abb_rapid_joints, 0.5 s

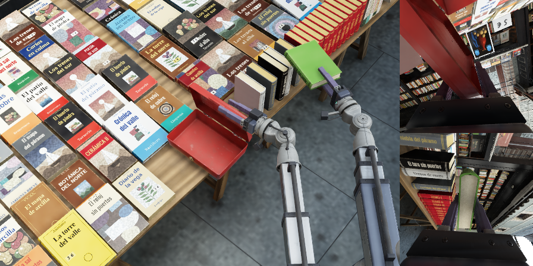R joints 50 44 36 90 -26 0, 574 -638 236, 91 -41 0, 0 -1 100, 31. L joints -48 135 150 -83 -49 69, 745 -337 216, 100 2 -9, 1 96 29, 44. Torso joints 468. Camera 69 518 1679, 38 -40 -83, -75 -66 -3
T_ROB_R: MoveAbsJ [50.4,44.0,36.3,89.7,-26.5,0.5], vmax, fine, tool0;
T_ROB_R: g_MoveTo 30.9;
T_ROB_L: MoveAbsJ [-48.1,135.0,150.1,-83.3,-49.4,68.8], vmax, fine, tool0;
T_ROB_L: g_MoveTo 44.4;
Set_torso [468.3];

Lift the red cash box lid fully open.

T_ROB_R: MoveAbsJ [50.4,43.9,36.2,90.9,-26.5,-0.6], vmax, fine, tool0;
T_ROB_R: g_MoveTo 0.0;
T_ROB_L: MoveAbsJ [-49.9,147.0,161.9,-83.9,-52.0,60.2], vmax, fine, tool0;
